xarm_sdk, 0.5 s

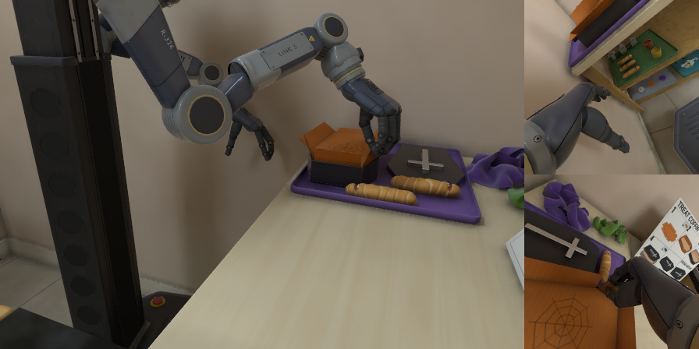R 522 17 879, 3 -2 -100, 91 -41 4, 0, tips 16 44 122, 21 55 125, 4 54 125, -12 55 120, -27 58 109. L 209 260 762, 0 0 -100, -100 9 0, 96, tips 15 12 123, 21 -106 124, 4 -106 125, -13 -107 122, -28 -104 102. Base. Camera 423 -705 1102, -16 91 -38, 98 18 2
right.set_servo_cartesian([522.0, 16.9, 879.4, 177.8, 0.2, 65.9])
right.set_gripper_position(0)
right.move_thumb(16.1, 43.7, 122.3)
right.move_index(21.2, 54.9, 124.9)
right.move_middle(4.1, 54.2, 125.0)
right.move_ring(-12.3, 55.4, 120.4)
right.move_little(-27.3, 58.2, 108.6)
left.set_servo_cartesian([209.0, 260.4, 762.2, 179.8, 0.0, -94.9])
left.set_gripper_position(850)
left.move_thumb(15.0, 12.0, 123.1)
left.move_index(21.1, -105.7, 124.2)
left.move_middle(4.0, -106.2, 125.3)
left.move_ring(-12.6, -106.9, 121.5)
left.move_little(-28.2, -104.4, 102.2)
base.move(0.0, 0.0, 0.0)

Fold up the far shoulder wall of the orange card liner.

right.set_servo_cartesian([522.0, 17.0, 875.6, 177.8, 0.1, 65.9])
right.move_thumb(15.7, 56.1, 117.0)
right.move_index(20.1, 41.3, 119.0)
right.move_middle(4.4, 48.9, 122.5)
right.move_ring(-12.3, 54.8, 120.1)
right.move_little(-27.3, 58.2, 108.5)
left.set_servo_cartesian([209.0, 260.5, 762.2, 179.8, 0.0, -94.9])
base.move(0.2, -0.1, 0.0)
